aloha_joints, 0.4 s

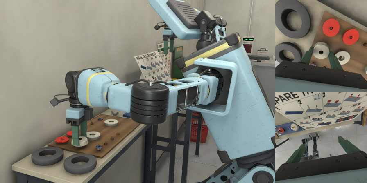R joints 17 129 44 113 -44 96 -135, 365 -300 285, 0 0 -100, 0 -100 0, 110. L joints 123 77 -92 103 -89 91 -144, 462 463 30, 1 0 -100, 17 -99 0, 51. Torso joints 380. Base. Camera -41 1190 421, 36 -90 -24, -93 -38 2
[2.151, 1.348, -1.611, 1.803, -1.554, 1.594, -2.514, 0.46, 0.298, 2.243, 0.764, 1.971, -0.775, 1.684, -2.357, 1.00, 0.380, 0.000, 0.000, 0.000]

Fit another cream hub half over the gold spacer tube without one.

[2.223, 1.243, -1.625, 1.955, -1.497, 1.630, -2.399, 0.37, 0.299, 2.244, 0.764, 1.970, -0.774, 1.685, -2.357, 1.00, 0.380, 0.000, 0.000, 0.000]
